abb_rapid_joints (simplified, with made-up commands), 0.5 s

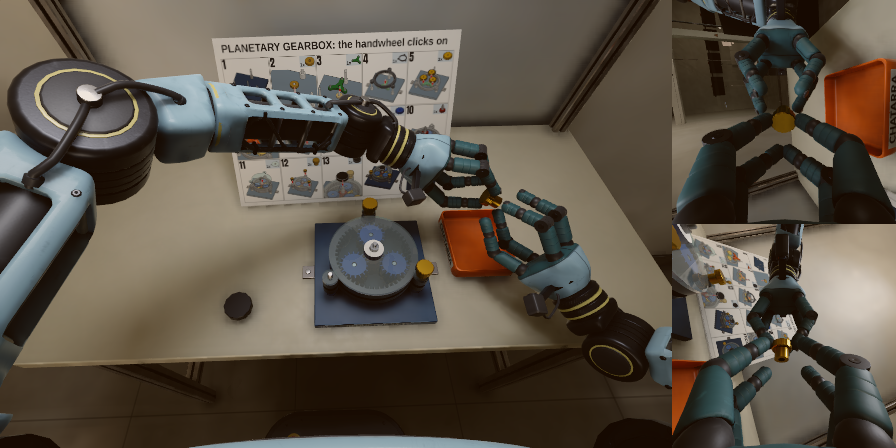R joints 58 93 -115 124 66 61 2, 405 -261 147, 80 54 25, -8 -32 94, 28, tips 19 -22 131, 19 22 131, -19 27 132, -19 -22 131. L joints 96 -3 -121 65 19 40 74, 450 -236 155, -23 -91 -34, 9 33 -94, 20, tips 19 18 131, 19 -18 131, -19 -6 127, -19 5 127. Torso joints 700. Base. Head -1 56. Camera 125 -4 539, 56 -1 -83, -2 -100 0
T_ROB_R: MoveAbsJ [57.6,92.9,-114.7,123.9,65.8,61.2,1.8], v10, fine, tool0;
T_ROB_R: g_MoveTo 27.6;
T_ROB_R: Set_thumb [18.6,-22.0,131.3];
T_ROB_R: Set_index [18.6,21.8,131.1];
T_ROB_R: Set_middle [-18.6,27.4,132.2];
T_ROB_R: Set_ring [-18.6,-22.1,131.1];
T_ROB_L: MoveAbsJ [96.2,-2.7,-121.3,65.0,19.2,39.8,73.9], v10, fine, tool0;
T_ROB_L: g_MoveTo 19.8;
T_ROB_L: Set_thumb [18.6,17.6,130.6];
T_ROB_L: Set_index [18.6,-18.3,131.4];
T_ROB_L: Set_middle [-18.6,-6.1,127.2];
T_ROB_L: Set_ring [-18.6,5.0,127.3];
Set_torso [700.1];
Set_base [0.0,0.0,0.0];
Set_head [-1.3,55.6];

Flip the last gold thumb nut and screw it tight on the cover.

T_ROB_R: MoveAbsJ [52.4,121.3,-97.4,134.6,43.3,31.0,35.9], v300, fine, tool0;
T_ROB_R: g_MoveTo 27.4;
T_ROB_R: Set_thumb [18.7,-21.9,131.3];
T_ROB_R: Set_index [18.6,21.7,131.2];
T_ROB_R: Set_middle [-18.6,22.2,131.1];
T_ROB_R: Set_ring [-18.6,-21.7,131.0];
T_ROB_L: MoveAbsJ [115.9,2.9,-130.6,81.9,13.7,39.3,83.3], v200, fine, tool0;
T_ROB_L: g_MoveTo 5.0;
T_ROB_L: Set_thumb [18.6,2.4,124.5];
T_ROB_L: Set_index [18.6,7.1,120.0];
T_ROB_L: Set_middle [-18.6,6.2,120.7];
T_ROB_L: Set_ring [-18.6,-7.4,120.3];
Set_torso [698.5];
Set_base [0.1,0.1,0.0];
